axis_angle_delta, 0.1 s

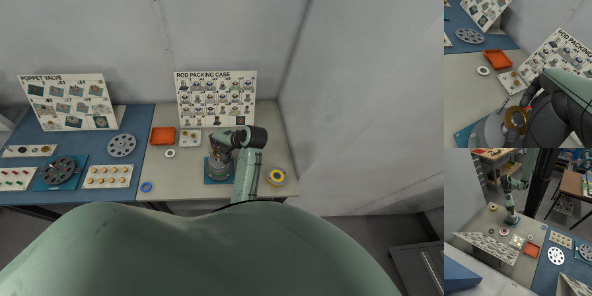R 425 287 168, -14 6 -99, 40 92 0, 28, tips 25 24 130, 22 88 131, 8 54 76, -13 52 68. Base. Head 34 58. Camera 87 39 878, 44 30 -85, 56 -83 0

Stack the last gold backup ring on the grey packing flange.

position: -0.1 -0.1 -0.5; rotation: 0.37 0.92 -0.11 4.4; gripper: 1.2; thumb: 0.0 1.6 -0.5; index: 0.3 -1.6 -0.6; middle: 0.0 0.0 0.0; ring: 0.0 0.0 0.1
base: 0.0 0.0 0.0
head: -0.1 0.0
